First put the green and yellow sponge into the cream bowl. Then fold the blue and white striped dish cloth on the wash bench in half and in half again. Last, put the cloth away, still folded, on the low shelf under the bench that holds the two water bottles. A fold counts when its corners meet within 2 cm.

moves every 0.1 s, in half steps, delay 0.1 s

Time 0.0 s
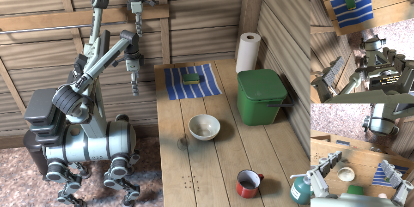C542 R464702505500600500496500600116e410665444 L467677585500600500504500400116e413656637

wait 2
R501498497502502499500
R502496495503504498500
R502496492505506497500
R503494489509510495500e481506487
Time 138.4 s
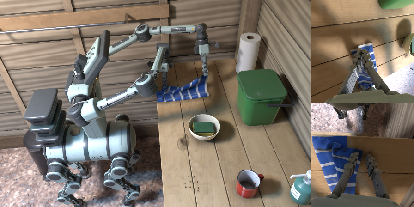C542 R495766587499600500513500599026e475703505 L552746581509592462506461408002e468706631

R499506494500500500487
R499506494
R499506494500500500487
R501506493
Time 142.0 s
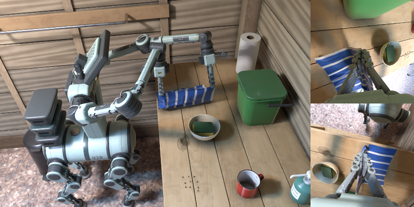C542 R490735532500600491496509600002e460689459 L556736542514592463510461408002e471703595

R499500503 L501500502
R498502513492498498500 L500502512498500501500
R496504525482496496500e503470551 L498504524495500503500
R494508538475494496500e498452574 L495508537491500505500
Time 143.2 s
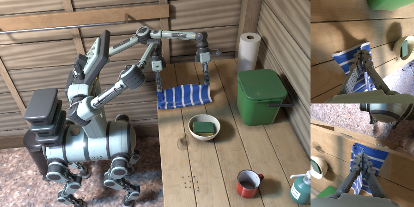C542 R487750556504595468493532594002e464681492 L552750566510589455511454412002e470707627

R495538540 L492536539
R495538540499500498500 L492538539498500501500
R495536537499500498500 L494536538496502500500
R495532537497502499500 L494534538
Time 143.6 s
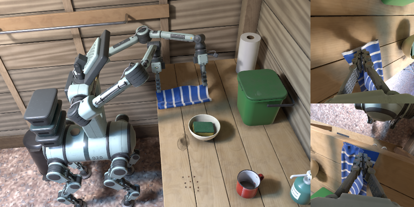C542 R486758565504594467493533594002e466685502 L550759574509588453510452413002e468712636

R497530531e501510538 L495528532498500501500
R498516517500500500500 L496518518
hold
hold
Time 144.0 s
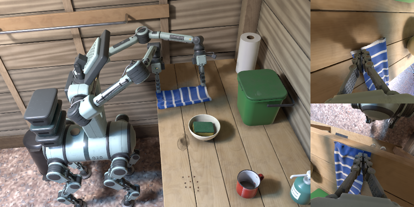C542 R485763570504594466494535594002e467687510 L550764580508587452510451413002e466715642

R500500500
hold
R500502504 L498500505504500500500
R498504508 L499502510508500498500
R499504510 L497502511508498498500
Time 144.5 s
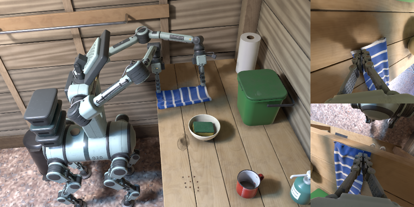C542 R485763571504594466494534594002e467688511 L549764581509588454510453412002e466714642

R500504509500500500513 L497502511509498500513
R499502503 L498500505
R500500496 L500498496
R501498493 L501498493
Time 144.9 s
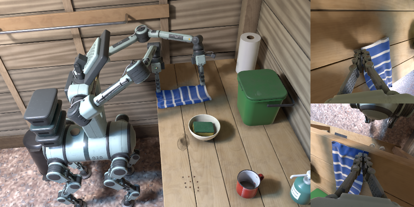C542 R485764572504594466494534594002e467688511 L549764582510590459511458410006e465713642

R502498495 L501496493
R501498497
R500496500 L501498502502500499500
R500490512 L501492513506500499500
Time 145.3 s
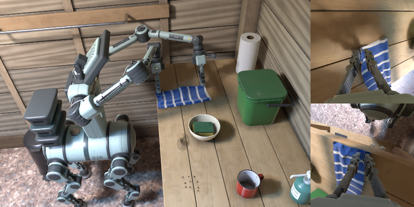C542 R485764571504594466494534594015e467688510 L549763581510591459511458410015e466713641

R498482522 L498482524512500500500
R499476519503504501500 L496476525513500499500
R504472511509508500500 L497474520515498498500
R512468500515516498500 L499468514516498500500
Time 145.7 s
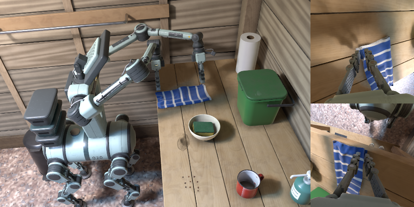C542 R485760575503594467495534594015e466687513 L549760585510593465510464407015e465710641

R514464492521522500500 L498464513516500500500
R515464489522524502500 L497462511516500500500e498466476
R513466490521524500500 L497462511516500500500
R510472494516518500500 L498470508512500500500
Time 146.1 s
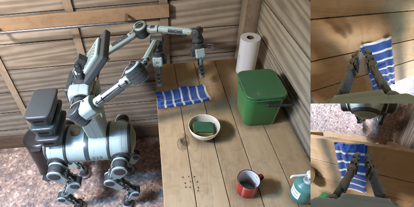C542 R488752574499598480509520598015e467685504 L548752589511597477511476404015e464703637

R509480495512512500500 L498480505508500502500
R505490497 L500490504505500502500
R502496499503502501500
hold
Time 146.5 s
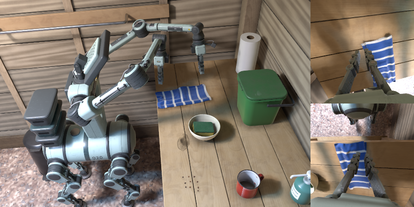C542 R490748572498599489519511598015e466684497 L548747590510598484511483402015e465700633

hold
R497512486502494499540e497496483 L503510489504500503500
R493522474504488500540 L505520476509502504500
R491526468506484499540 L506526469513504507500
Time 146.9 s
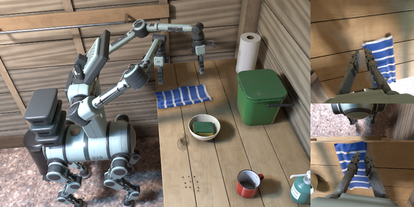C542 R489749571498600490518510598015e466684496 L548748589509598485511484402015e465700632

R491528468506482499540 L507526468513502507500
R491528468507482501540 L507528468515502506500
R492526465507482501540 L507526471515502506500
R492528465505484502540 L507528471513502507500
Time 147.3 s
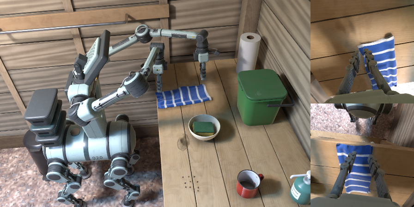C542 R488755564499600496505504600047e467687485 L550754582504600495510494401015e470703620

R492528470504484500528 L507528471513502507500
R494528478504488500500 L505526476509502504500
R497526486503494501500 L503524485505502502500
R498526492e502506492 L501524493
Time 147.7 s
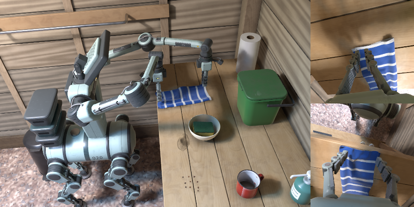C542 R486761558500600500493500600089e467691475 L551760576500600504508504400015e473708606

R500528496 L501524493
R500526496 L502522495
R500526496500500500503 L500522496500500500505
R500516500 L500514500
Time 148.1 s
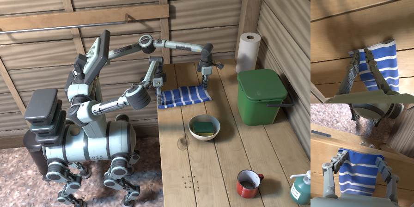C542 R486767556499600500492500600089e468693474 L551765575499600505507505400015e474710605

R499508503500500500506 L499504507497500499512
L500506509
R500506504500500500503 L500506509498500501515
L499506507
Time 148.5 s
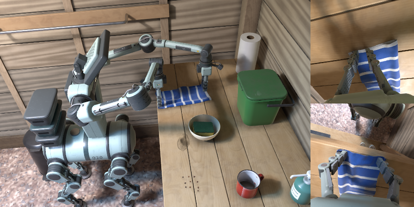C542 R486769556500600500492500600096e469694474 L551766576500600504508504400027e474710608

R500506504 L500506509498500501508
R500506504 L500506509
R500506504 L499506507500500500508
L500506509
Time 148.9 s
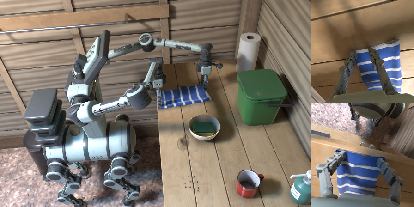C542 R485769557500600500492500600099e469694475 L551766577500600502508502400041e473710610

R501506502 L500504509
hold
R501502502 L501502502
R501484502 L500484504
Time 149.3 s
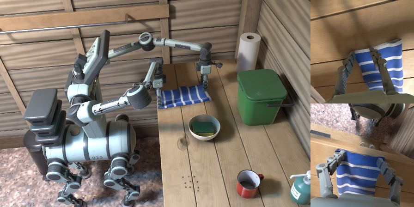C542 R485769557500600499492501600099e469694476 L551766579500600502508502400048e473709612

R502464503500502500490 L500464509500500500500
R508450507500512500490 L497452515495498496500
R513444511500522500500e486472512 L494454522492498493500
R518442515500530500500e485468518 L494456531488496491500
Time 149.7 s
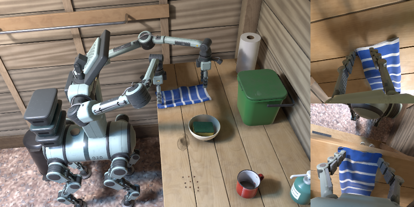C542 R487761559500600500499500600097e467690477 L550758581502600500509500400048e471705616

R520442516500532500500e487470521 L494456533487496489500
R518452515500526500500 L493462529489496492500
R512466509500520500500 L497474520493498495500
R507482505500512500500 L499488510496500497500e490488515
